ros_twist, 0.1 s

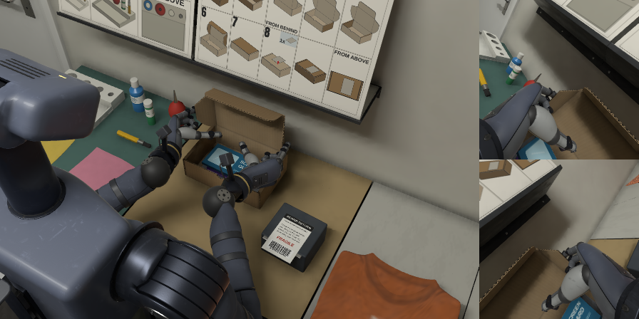R 599 -82 155, 87 45 -20, 46 -89 0, 69, tips 15 -12 123, 15 101 125, 6 43 74, -10 40 66, -21 39 59. L 599 95 156, 86 -47 -20, -48 -88 0, 70, tips 15 12 123, 15 -102 125, 7 -43 75, -10 -40 66, -21 -39 60. Base. Camera -189 -482 1135, 56 34 -76, 50 -87 -2

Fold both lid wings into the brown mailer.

right_twist: {linear: {x: -0.017, y: 0.021, z: -0.003}, angular: {x: 0.00, y: 0.00, z: 0.00}}
right_gripper: {position: 0.069}
right_thumb: {thumb_x: 0.000, thumb_y: 0.000, thumb_z: 0.000}
right_index: {index_x: 0.000, index_y: 0.010, index_z: -0.003}
right_middle: {middle_x: 0.000, middle_y: 0.000, middle_z: 0.000}
right_ring: {ring_x: 0.000, ring_y: 0.000, ring_z: 0.000}
right_little: {little_x: 0.000, little_y: 0.000, little_z: 0.000}
left_twist: {linear: {x: -0.016, y: -0.018, z: 0.005}, angular: {x: 0.01, y: 0.00, z: -0.04}}
left_gripper: {position: 0.071}
left_thumb: {thumb_x: 0.000, thumb_y: 0.000, thumb_z: 0.000}
left_index: {index_x: -0.008, index_y: -0.019, index_z: -0.009}
left_middle: {middle_x: 0.000, middle_y: 0.000, middle_z: 0.000}
left_ring: {ring_x: 0.000, ring_y: 0.000, ring_z: 0.000}
left_little: {little_x: 0.000, little_y: 0.000, little_z: 0.000}
cmd_vel: {linear: {x: 0.000, y: 0.000}, angular: {z: 0.00}}
